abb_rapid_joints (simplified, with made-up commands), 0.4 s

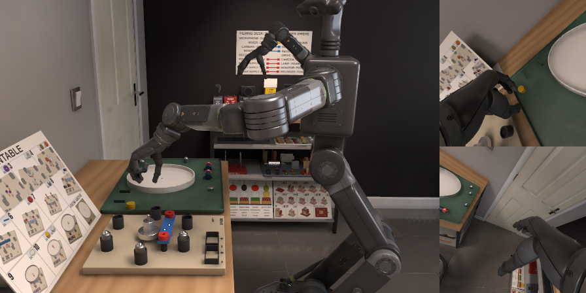R joints 72 87 -29 135 -88 96 -133, 305 -329 352, 0 0 -100, 100 0 0, 96, tips 15 -12 123, 21 106 124, 4 106 125, -13 107 122, -28 104 102. L joints 76 70 -86 102 55 -55 51, 507 382 106, 0 0 -100, -99 -14 0, 30, tips 15 -25 125, 24 -69 125, 7 -70 125, -10 -41 66, -21 -39 59. Torso joints 359. Base. Camera 40 1368 524, 23 -93 -28, -97 -24 1
T_ROB_R: MoveAbsJ [72.3,86.8,-29.2,134.9,-87.8,95.9,-133.4], v10, fine, tool0;
T_ROB_R: g_MoveTo 96.0;
T_ROB_R: Set_thumb [15.0,-12.0,123.1];
T_ROB_R: Set_index [21.1,105.6,124.2];
T_ROB_R: Set_middle [4.0,106.2,125.3];
T_ROB_R: Set_ring [-12.5,106.7,121.6];
T_ROB_R: Set_little [-28.2,104.4,102.2];
T_ROB_L: MoveAbsJ [76.0,69.9,-86.4,101.7,54.9,-54.9,51.1], v10, fine, tool0;
T_ROB_L: g_MoveTo 29.8;
T_ROB_L: Set_thumb [14.8,-24.6,124.6];
T_ROB_L: Set_index [23.8,-69.2,125.3];
T_ROB_L: Set_middle [6.7,-69.5,124.9];
T_ROB_L: Set_ring [-9.8,-40.6,65.7];
T_ROB_L: Set_little [-21.3,-38.8,59.4];
Set_torso [359.5];
Set_base [0.0,0.0,0.0];

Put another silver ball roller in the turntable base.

T_ROB_R: MoveAbsJ [72.5,86.6,-29.1,134.7,-87.7,96.2,-133.4], v10, fine, tool0;
T_ROB_L: MoveAbsJ [76.6,59.1,-86.3,107.0,47.1,-66.1,66.3], v300, fine, tool0;
T_ROB_L: g_MoveTo 29.7;
T_ROB_L: Set_thumb [14.7,-24.6,124.6];
T_ROB_L: Set_index [23.9,-69.0,125.9];
T_ROB_L: Set_ring [-9.8,-40.7,65.0];
T_ROB_L: Set_little [-21.3,-38.8,59.5];
